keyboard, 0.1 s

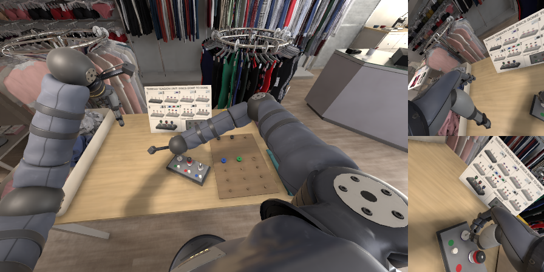R -135 582 411, -1 100 2, -24 -2 97, 6, tips 16 37 124, 24 58 125, 6 58 125, -10 41 60, -21 40 54. L -305 308 391, 0 100 0, 47 0 -88, 96, tips 15 12 123, 21 -106 124, 4 -106 125, -13 -107 122, -28 -104 102. Base. Camera 686, 0 74 67, 100 0 0

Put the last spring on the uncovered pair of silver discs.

R> d1 x6
